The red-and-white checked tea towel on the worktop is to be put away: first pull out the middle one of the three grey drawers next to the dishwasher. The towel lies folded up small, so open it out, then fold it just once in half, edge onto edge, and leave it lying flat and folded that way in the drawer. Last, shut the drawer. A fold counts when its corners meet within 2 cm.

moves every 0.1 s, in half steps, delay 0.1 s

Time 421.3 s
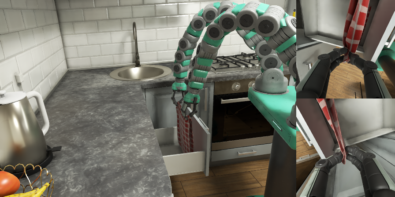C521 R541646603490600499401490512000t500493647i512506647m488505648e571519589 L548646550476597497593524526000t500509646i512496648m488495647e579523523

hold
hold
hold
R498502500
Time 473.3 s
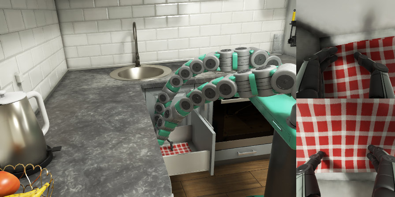C521 R513724588501599486402498478110t500436646i512563647m488563647e540600587 L481724546454588493502509600040t500529645i512472647m488472647e548615530

R506502506500502500500 L504502508500502500500
R507500510 L505502510
R509500510500502500500m500499500 L505502514500502500500
R509502512500504500500t500499500 L505502514500504500500t500501501
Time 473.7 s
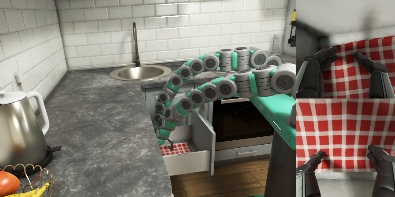C521 R515724589501599486402498479110t500436646i512563647m488564647e541599588 L482724548454588493503509600039t500528645i512472647m488472647e549615530

R509502514 L505502516
R509500514500502500500 L505502516500502500500t500502501
R511500513500504500500t500499499 L507502518500502500500
R511502513 L507502518500504500500t500504501
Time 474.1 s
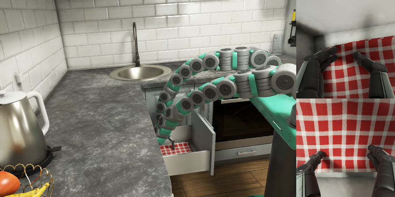C521 R517724591501599486402499481110t500436646i512563647m488564646e542599590 L483724551454588494505510599038t500527645i512472647m488472647e550615532

R509502514500502500500 L505502518
R509500512500502500500 L505502516500504500500
R507500512 L505502518t500505501e511506513
R506500508500502500500m500498501 L503502516
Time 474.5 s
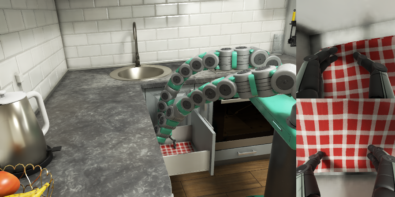C521 R519725594501599486401498483111t500435645i512563647m488564646e543598592 L484724554454588495507510599038t500527645i512472647m488472647e551615533

R504500506t500500501 L503502512500502500500
R502500504500502498500 L500502508t500505501
R502500504m500498500 Lt500506501
Rt500501500
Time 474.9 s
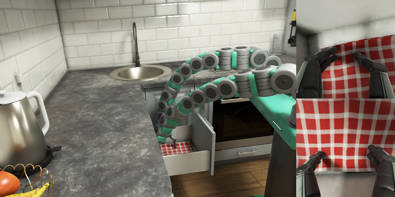C521 R520724595501599486401499484111t500435646i512563647m488563647e543598594 L485724556454589495508509599038t500528645i512472647m488472647e552616535

R500502500500500500500
Lt500506500
hold
R500500500t500503500i500498500m500496500 Lt500500501i500503500m500503500
R500496500t500508500i500493500m500491500 L498496504t500496500
R500492500t500511500i500489500m500487500 L498492502t500492499i500505499m500506499
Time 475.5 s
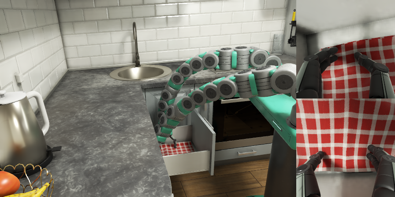C521 R520724596501599486401499484107t500438645i512562647m488561646e544598594 L485724556454589495509509599039t500529645i512474647m488473647e552616535

R502484496t500510500i500489500m500487500 L498482500500502502500t500489497i500507498m500507498
R504478492498500500500i500489500m500488500 L502474500500504500500t500500501i500499500m500500501
R507480482492502502500t500505500i500489500m500488500 L510470495498512498500t500504501i500498501m500498501
R512486469488502503500t500505500i500489500m500495500 L516470491498520496500i500497501m500497501
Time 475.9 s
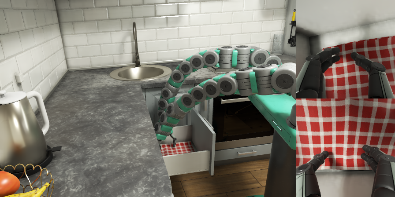C521 R521720593500599484401498485079t500449646i512546647m488543646e544594595 L486719556454589497513510599031t500524645i512476646m488476647e551609535

R518494457484504503500t500507500i500496500m500495500 L520468491500528494500
R521498449480504503500t500509500i500495500m500497500 L527472484497532490500
R523500445478504503500t500498500i500499500m500499500 L525468485497534490500
R523500445478504503500t500502500i500493499m500494500 L525472483500534492500
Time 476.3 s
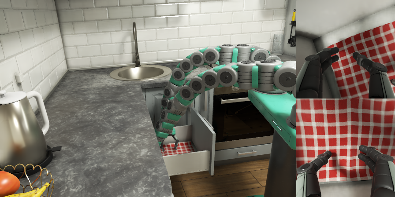C521 R524719584498596473401494488066t500457646i512540647m488539646e546593596 L490714554458590505532510594034t500526645i512476646m488475647e549600532

R521500445478504503500t500502500i500498500m500499500 L523474485500532492500
R521500445478504503500t500505500 L519476489500528492500
R521500447478504505500t500501500m500501500 L513486489498518494500
R523500443478502505500t500504500i500497500m500497500 L508492494500510496500
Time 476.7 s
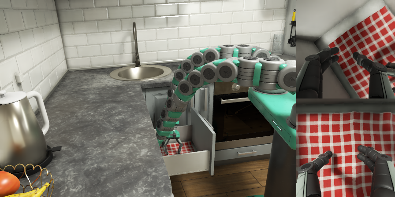C521 R529719572494591459401490492062t500458646i512538647m488537646e549595596 L495708552464592512552509585034t500527645i512476646m488475647e546590524

R523500445478504503500t500502500i500501500m500501500 L504496498
R521500451480504503500t500503500i500498500m500498500
R516502463484502503500t500501500i500501500m500502500 L500500500500500500500
R509502477490502501500m500501500
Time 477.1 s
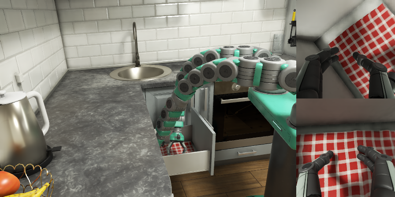C521 R534719561490584446401486496059t500461646i512537647m488537646e553598596 L495708551465593513554508584034t500527645i512476646m488475647e546589523

R503500488494500500500
hold
Ri500501500
hold
L500502500
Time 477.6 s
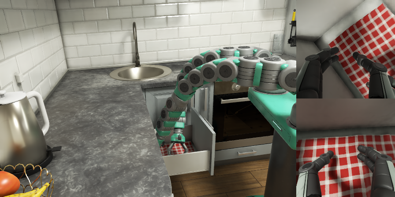C521 R534719558490582443401486497060t500461646i512538647m488537646e554600595 L495708551465593513554509584034t500527645i512476646m488475647e546589523

L496506500500502500500
L492510498
L484518497498504498500
L476526495496506498500
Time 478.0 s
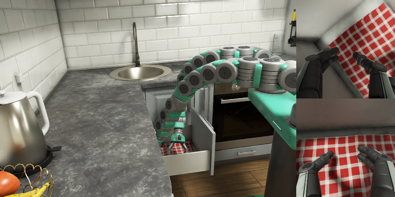C521 R534719558490582443401486497060t500461646i512538647m488537646e554600595 L494709551465593513555509583034t500527645i512476646m488475647e545590522

L470530496498508498500
L470530494498508500500
L472528494498508500500
L476530493498508498500
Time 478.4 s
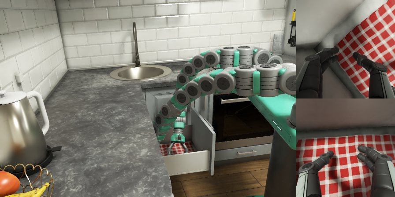C521 R534719558490582443401486497060t500461646i512538647m488537646e554600595 L488716550467594513560510579034t500527645i512476646m488475647e541599517

L476522493
L486520493500502500500
L490514495
L492512492
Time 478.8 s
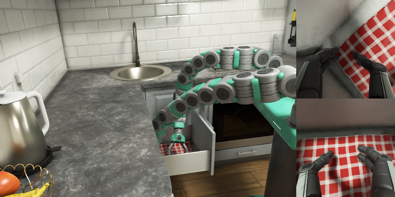C521 R534719558490582443401486497060t500461646i512538647m488537646e554600595 L484720548469594513562510578034t500527645i512476646m488475647e539608512

L494510492
L494508492
L494508494
L494506494
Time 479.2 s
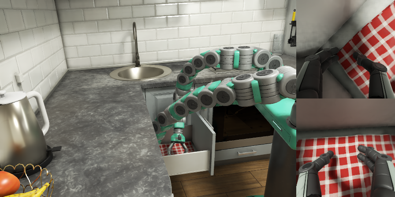C521 R534719558490582443401486497060t500461646i512538647m488537646e554600595 L482722547469594513562510578034t500527645i512476646m488475647e539611510

L494504494
L494504492
L494504494
L494502494
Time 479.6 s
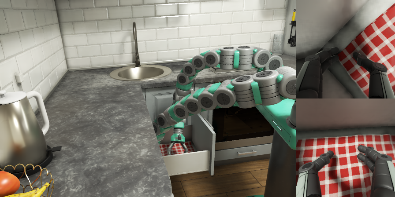C521 R534719558490582443401486497060t500461646i512538647m488537646e554600595 L481723545469594513562510578034t500527645i512476646m488475647e538613509

hold
L498500498
hold
hold
hold
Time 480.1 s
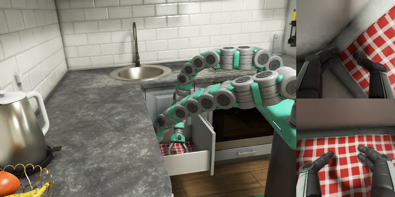C521 R534719558490582443401486497060t500461646i512538647m488537646e554600595 L480724545468594513562510578034t500527645i512476646m488475647e538614508

L496500500
L494500500
L496502500
hold
L498502500
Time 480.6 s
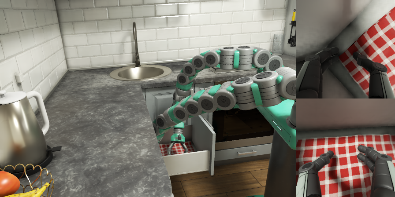C521 R534719558490582443401486497060t500461646i512538647m488537646e554600595 L480724545469594513562510578034t500527645i512476646m488475647e538615507

hold
L500502500
hold
Lt500500501
hold
Lt500498501i500502500m500503500
Lt500495500i500504500m500505500
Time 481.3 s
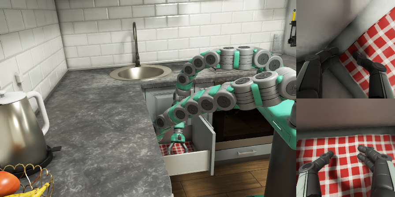C521 R534719558490582443401486497060t500461646i512538647m488537646e554600595 L479724545469594513562510578033t500526646i512476646m488475647e538615507

Lt500498500i500501500m500502500
Lt500495499i500503500m500504499
Lt500491497i500506498m500506498
Lt500488496i500508497m500508497
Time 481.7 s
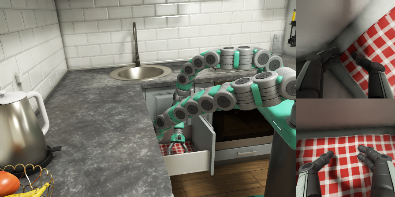C521 R534719558490582443401486497060t500461646i512538647m488537646e554600595 L479724545469594513562510578023t500520645i512480646m488481646e538615507

Li500507498m500507498
Lt500498500i500502500m500502500
Lt500504502i500498502m500498502
Lm500498502
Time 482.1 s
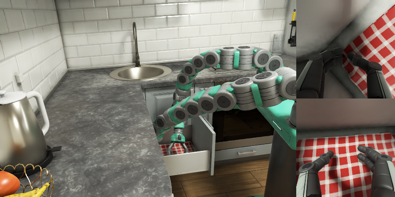C521 R534719558490582443401486497060t500461646i512538647m488537646e554600595 L479724545468594513562510578012t500514643i512485645m488485645e538615507

Lt500502501i500499501
hold
Lt500500501
Lt500501501
Lt500503501i500498501m500497501
Lt500507501i500494501m500493501
Lt500510501i500491501m500490501
Lt500509500m500491500
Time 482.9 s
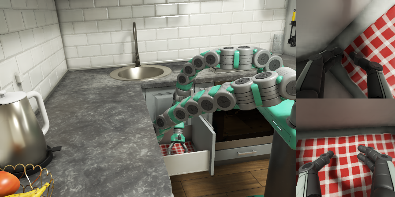C521 R534719558490582443401486497060t500461646i512538647m488537646e554600595 L479724545468594513562510578020t500519645i512482646m488482647e538615507

Lt500508500m500495500
Lt500507501
Lt500505501
Lt500505501
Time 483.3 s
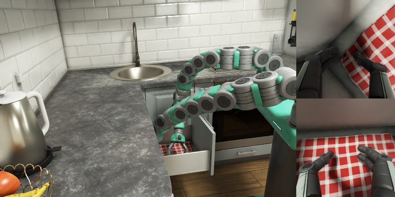C521 R534719558490582443401486497060t500461646i512538647m488537646e554600595 L479724545468594513562510578036t500528645i512474647m488474647e538615507

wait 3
L500498502t500503501
L500492502
L502484504t500501501
L506476504t500498500
L516472507500498500500t500497500e503452522
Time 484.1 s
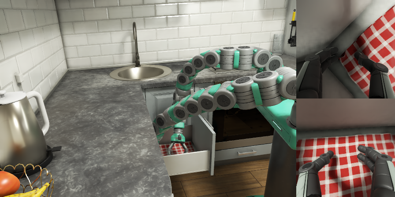C521 R534719558490582443401486497060t500461646i512538647m488537646e554600595 L479722545468594513562510578039t500531646i512474647m488474647e538613508

L527472510502494500500
L537470516502492502500
L541470516502492502500
L545472515502492500500
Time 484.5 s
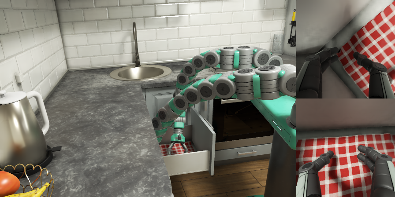C521 R534719558490582443401486497060t500461646i512538647m488537646e554600595 L486715548467593513559510580036t500528646i512474647m488474647e541599516

L541474514502492500500
L529480512502492502500
L521486509
hold
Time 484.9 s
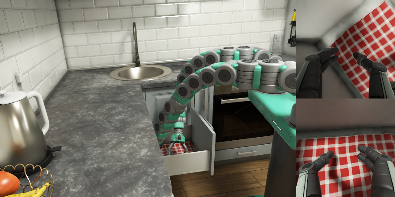C521 R534719558490582443401486497060t500461646i512538647m488537646e554600595 L493710551465593514554509584036t500528646i512474647m488474647e545591522

L504500500
hold
hold
R500488508504500500500 L500498498
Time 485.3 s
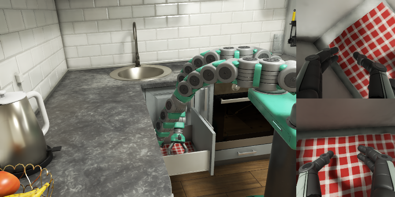C521 R534719558490582443401486497060t500461646i512538647m488537646e554600595 L494710551465593513554509584036t500528646i512474647m488474647e545591523

R501474516508500502500 L502496500
R502454528514500501500 L504492500
R502438540520500503500 L504486500
R501420546522500503500 L504484500
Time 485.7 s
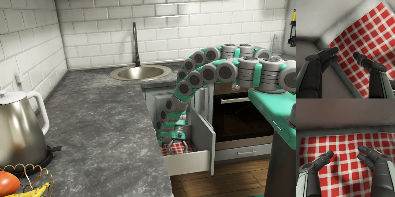C521 R535712563489586450401485496060t500461646i512538647m488537646e556588600 L495708551465593513554509584036t500528646i512474647m488474647e546589523

R499412548524500505500 L504484502
R503404548524500507500 L504484502
R503396546521502509500 L506482502
R503390546521504511500 L506482502
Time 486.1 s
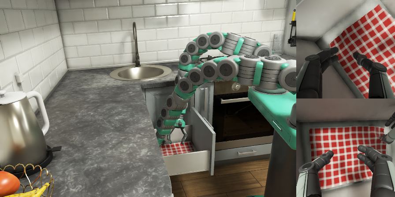C521 R535696572485592463402481494060t500461646i512538647m488537646e560571605 L496706551465593513554509584036t500528646i512474647m488474647e546586523

R504390542519502511500 L508482502
R504388542519502511500 L510480503
R505388544517502511500 L514478503498502500500
R509388544515504511500 L518478505498502502500
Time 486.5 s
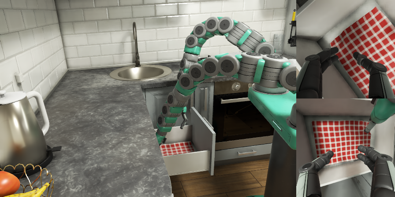C521 R535672582475594477404473493060t500461646i512538647m488537646e570547609 L497701552465593513554509584036t500528646i512474647m488474647e548582524

R509388546513506511500 L520476505498502502500
R511390547511506511500 L520474505498504502500
R513390547509506512500 L518474505498504502500
R511392547509506512500 L520476505496502502500
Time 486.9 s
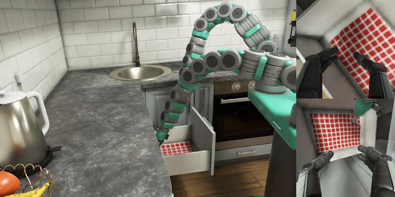C521 R537645593464593488407463494060t500461646i512538647m488537646e587519608 L502695553463592513556511582036t500528646i512474647m488474647e553575527

R513392547509506512500 L520476505496502502500
R513390549509506512500 L520476505
R515396553507508512500 L520476503498502500500
R516402561505508512500 L520476505498504502500
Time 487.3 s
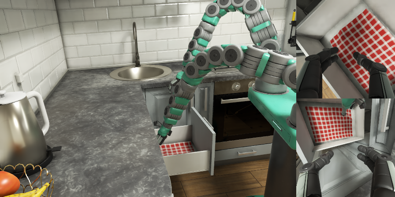C521 R539624602456590495410456496060t500461646i512538647m488537646e598505606 L505691554462592511557513581036t500528646i512474647m488474647e557571529

R518410569503508512500e570444504 L520476507496504502500
R521416579503510514500e571454514 L518478505
R521420583501510516500 L516480505498502500500
R521424581499510514500 L510486501
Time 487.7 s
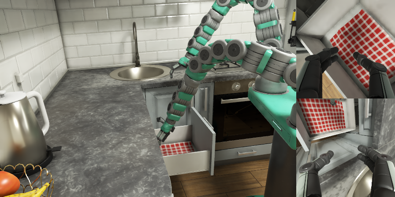C521 R543602619446584501416446501060t500461646i512538647m488537646e618491609 L510685555461592511559516579036t500528646i512474647m488474647e562565533

R520432577501510514500 L508490502
R513448559501508510500 L504496500498500500500
R508466540500506506500
R503482520500502504500
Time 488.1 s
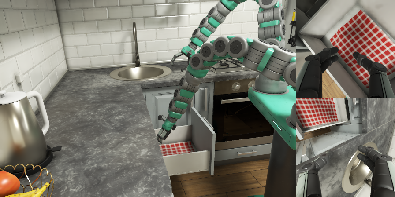C521 R547589633440580504421440506060t500461646i512538647m488537646e628487612 L511683555461592510559516579036t500528646i512474647m488474647e564563533

hold
hold
hold
R500500500 L512488503500502500500t500494500i500506500m500506500
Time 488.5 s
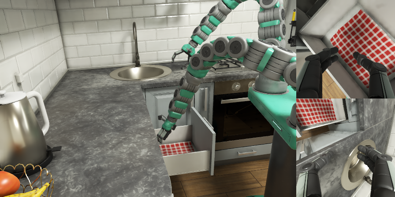C521 R547587635439579505421439506060t500461646i512538647m488537646e629487613 L512683555461592510559517579036t500528646i512474647m488474647e563563533

L527474508498504498500
L547454515496506496500t500493500i500506500m500506500
L565438522496506494500t500497499i500503499m500502499
L578426526494508492500t500493498i500505499m500505499
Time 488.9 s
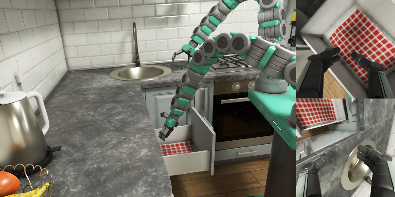C521 R547587635439579505421439506060t500461646i512538647m488537646e629487613 L517678557462592510561517577025t500522646i512480647m488479647e567557536

L584424527494510492500t500499500i500501500m500502500e543414508
L586420529494510492500e544414501
L586422527492510492500e546420497
L584422529491510490500e546424495
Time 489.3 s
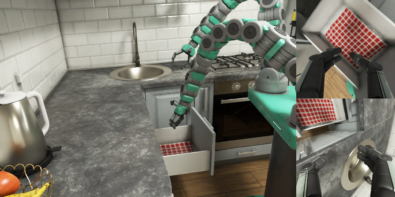C521 R547587635439579505421439506060t500461646i512538647m488537646e629487613 L534662562467594509567517572019t500519645i512482647m488482646e578539538

L586430529493510490500e542434492
L592446533493512490500
L598464534491514488500
L606486536491516486500
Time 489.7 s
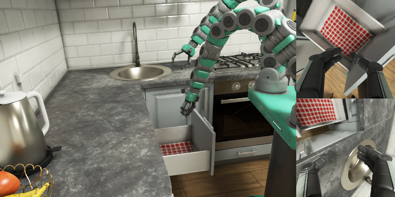C521 R547587635439579505421439506060t500461646i512538647m488537646e629487613 L553647569473596507574516566020t500519646i512482647m488482647e589525538

L610498536491518486500
L610506538493518488500
L602512534493516490500
L588524527495512490500
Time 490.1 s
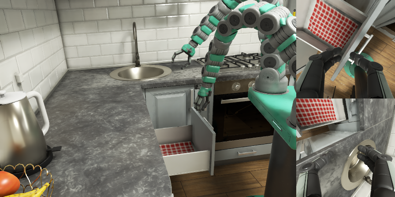C521 R547587635439579505421439506060t500461646i512538647m488537646e629487613 L576646577481598504582513555020t500519646i512482647m488482647e599523543

L571538520498508492500
L549554511
L530564506
L512564499
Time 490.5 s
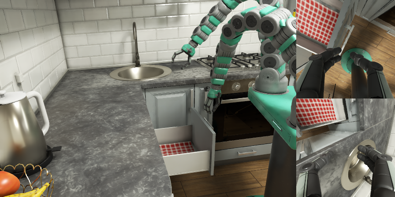C521 R547587635439579505421439506060t500461646i512538647m488537646e629487613 L592656581486599503586511549020t500519646i512482647m488482647e607532552

L502556500
L496542500
L496528498
L498514498
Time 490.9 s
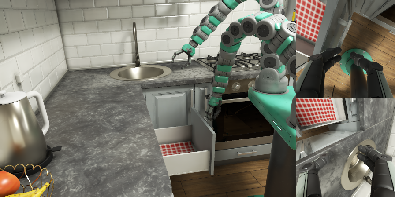C521 R547587635439579505421438506060t500461646i512538647m488537646e629487613 L593666582487599503586510549020t500519646i512482647m488482647e607540555

hold
hold
hold
L492498498
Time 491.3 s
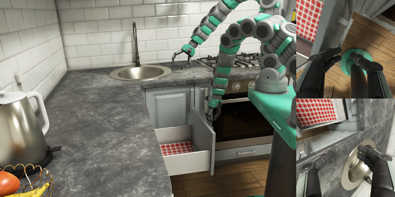C521 R547587635439579505421438506060t500461646i512538647m488537646e629487613 L593667581487599503586510549020t500519646i512482647m488482647e607540555

L482500497
L466500496500500502500
L452500495500500504500
L434500494502500508500i500498500
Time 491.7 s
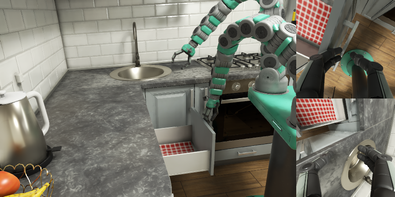C521 R547587635439579505421438506060t500461646i512538647m488537646e629487613 L587667580485599503586511549018t500519646i512486646m488482647e602540554

L419500493503500512500i500495501
L413498491503500516500i500493502
L409498491505500518500i500492502
L407500491505500518500i500491502
